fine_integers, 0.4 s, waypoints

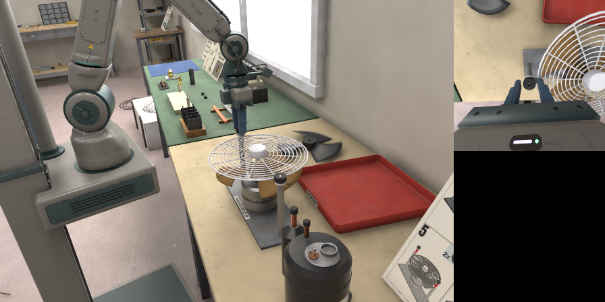R 418 -160 177, 0 0 -100, -18 -98 0, 35. Camera -35 -970 560, 40 80 -44, 87 -48 -8
41789,-16044,17658,31264,-2790,-8,3463

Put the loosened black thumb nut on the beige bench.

41794,-16045,17650,25956,-17654,-18,3463
